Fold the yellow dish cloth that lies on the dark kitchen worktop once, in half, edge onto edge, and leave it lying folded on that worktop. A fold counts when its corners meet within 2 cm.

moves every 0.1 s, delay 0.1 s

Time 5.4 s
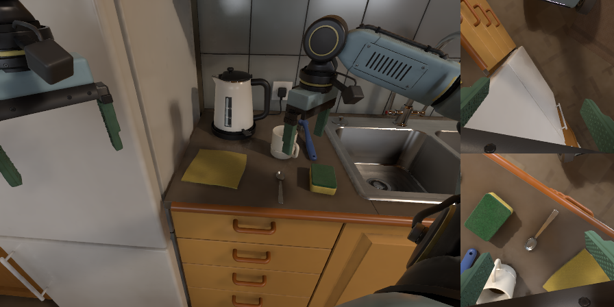C535 R540569358500600500424500436110e601535320 L444545308500600500424500435110e408522251

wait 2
R500502501
R500505503499500501500
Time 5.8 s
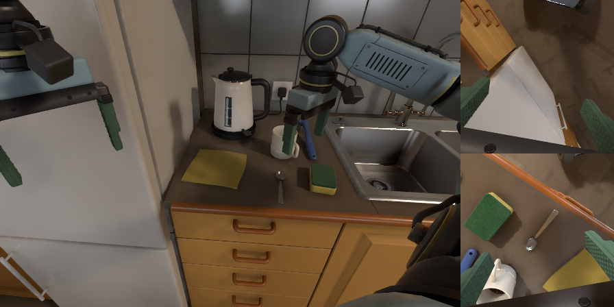C535 R540569358500600500424500435110e601535320 L444545308500600500424500435110e408522251

R500509505499500502500
R499512506498500503500e497518502
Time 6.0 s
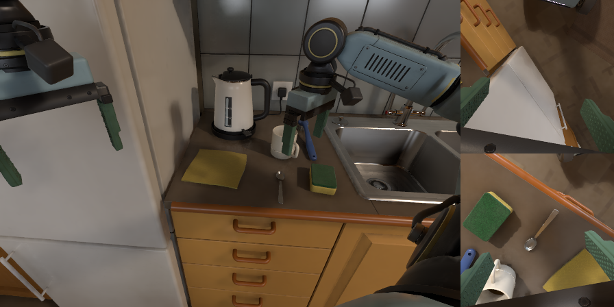C535 R540571359499600499424498435110e601537320 L444545308500600500424500435110e408522251

R497515507498499504500e495524503
R494518509498498504500e493523504
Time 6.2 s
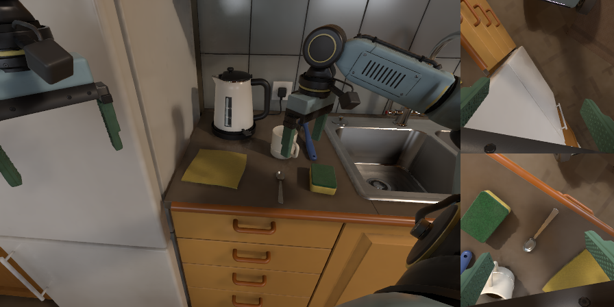C535 R540574360495600497424495435110e600542321 L444545308500600500424500435110e408522251

R491522509497497504500e491522505
R485523509497496504500e488522507
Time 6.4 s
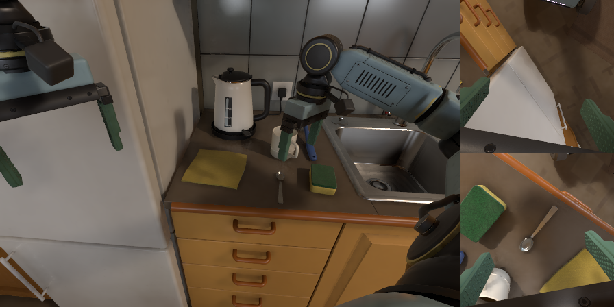C535 R538579362493600495426491434110e598547322 L444546308500600500424500435110e408522251

R479523509498494504500e482524510
R473523508499492503500e478522512
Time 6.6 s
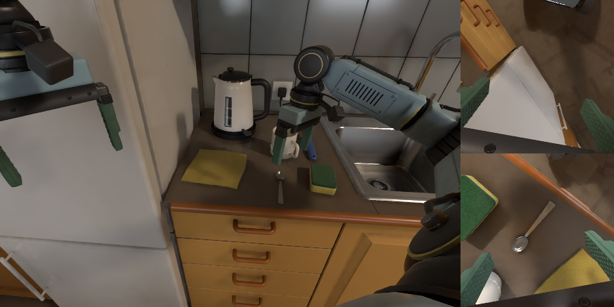C535 R533584364490599492429487431110e594552324 L444545308500600500424500435110e408522251

R468522508499491502500e474520513
R463519508500489502500e470517515
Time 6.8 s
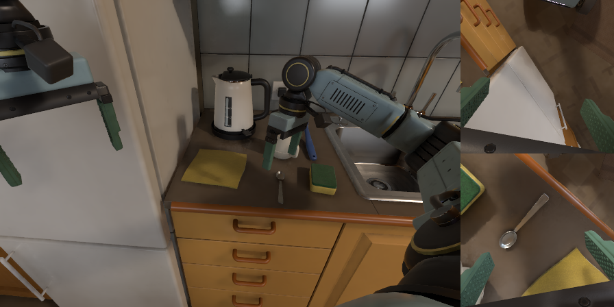C535 R526589366489599491434486426110e588557327 L444545308500600500424500435110e408522251

R459516507501488501500e467512516
R457511506502487500500e465508516
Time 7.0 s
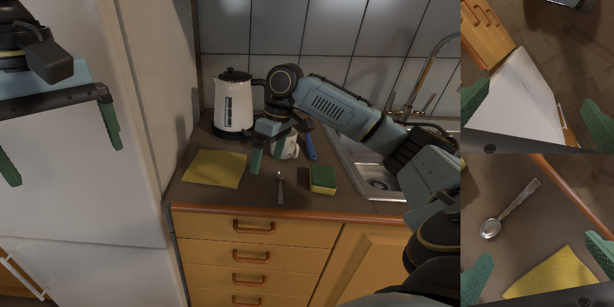C535 R517593368489599490442485420110e581560330 L444545308500600500424500435110e408522251

R456506506504486499500e463503516
R457503505505486498500e464498515
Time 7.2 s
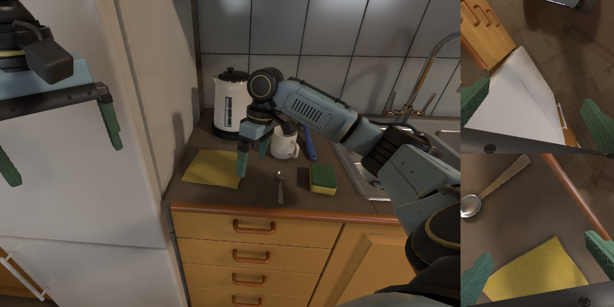C535 R508594369491599491451488414110e572561334 L444545308500600500424500435110e408522251

R460499505506487497500e465495513
R464495505507488497500e469491511
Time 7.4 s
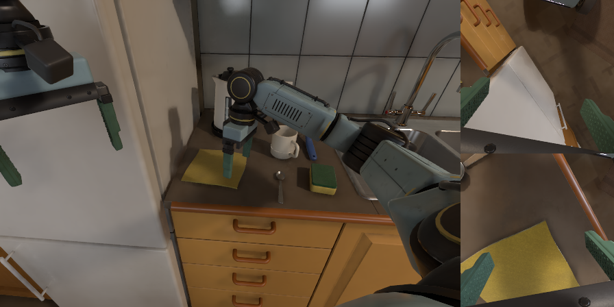C535 R499594370494600495460493409110e564559337 L444545308500600500424500435110e408522251

R468493504507489496500e471490509
R473492504507490496500e474488508
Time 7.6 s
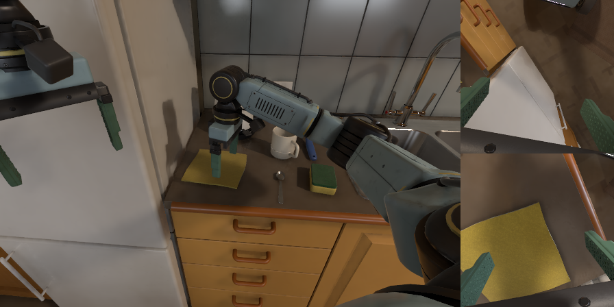C535 R491593371498600500468499405110e557557339 L444545308500600500424500435110e408522251

R477492504506491497500e479488506
R483493504505494498500e485490504
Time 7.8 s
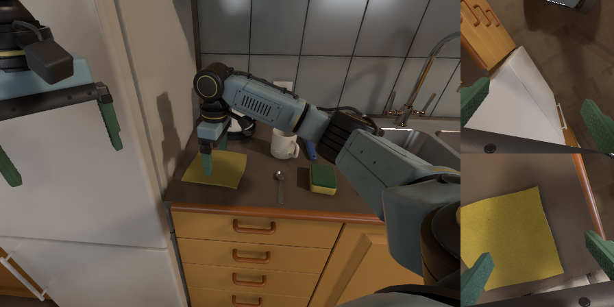C535 R486591372500600504475504403110e553554341 L444545308500600500424500435110e408522251

R488495503504496498500e488492503
R493496502503497499500e494497501
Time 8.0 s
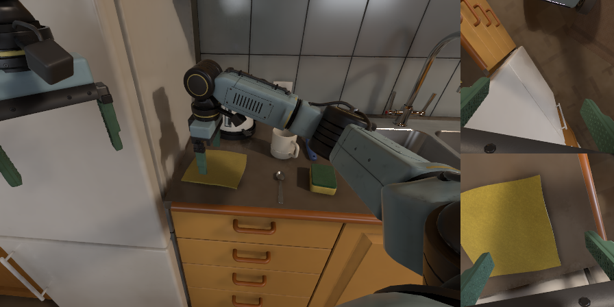C535 R483590373502600507478507403110e550553341 L444545308500600500424500435110e408522251

Re499500500
R500500499500500500500
